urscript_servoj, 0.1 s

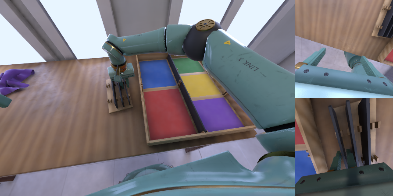R joints 109 1 -109 65 -104 89 -148, 579 11 44, 0 0 -100, -6 100 0, 18. L joints 14 133 17 124 162 -93 64, 380 313 277, 0 0 -100, 0 -100 0, 110. Torso joints 210. Base. Head -14 55. Camera 194 -17 452, 56 -14 -82, -24 -97 0
servoj([1.8970, 0.0214, -1.9033, 1.1379, -1.8171, 1.5613, -2.5825]) # right
rq_move(214) # right
servoj([0.2479, 2.3238, 0.2901, 2.1706, 2.8272, -1.6194, 1.1109]) # left
rq_move(0) # left
set_torso([0.210])
set_base([0.000, 0.000, 0.0000])
set_head([-0.2449, 0.9611])

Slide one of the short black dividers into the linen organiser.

servoj([1.8947, 0.0314, -1.8991, 1.1518, -1.8187, 1.5520, -2.5742]) # right
rq_move(255) # right
